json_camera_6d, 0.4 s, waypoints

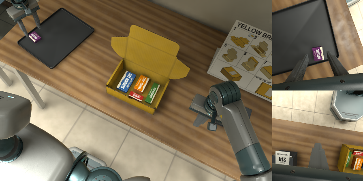R 237 126 950, -9 45 89, -90 -43 12, 0. L -518 -303 1223, -9 45 89, -70 61 -37, 62. Base. Camera 1861, 9 -44 -89
{"right": {"position": [0.237, 0.126, 0.950], "rotation": [-0.435, 0.787, -0.438, -0.896, -0.427, 0.122], "gripper": 0.000}, "left": {"position": [-0.518, -0.303, 1.223], "rotation": [0.709, 0.655, -0.262, -0.700, 0.609, -0.374], "gripper": 0.062}, "base": [0.000, 0.000, 0.000]}

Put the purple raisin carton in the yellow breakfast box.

{"right": {"position": [0.237, 0.126, 0.950], "rotation": [-0.435, 0.787, -0.437, -0.896, -0.427, 0.122], "gripper": 0.000}, "left": {"position": [-0.529, -0.282, 1.278], "rotation": [0.717, 0.649, -0.254, -0.692, 0.617, -0.375], "gripper": 0.062}, "base": [0.000, 0.000, 0.000]}
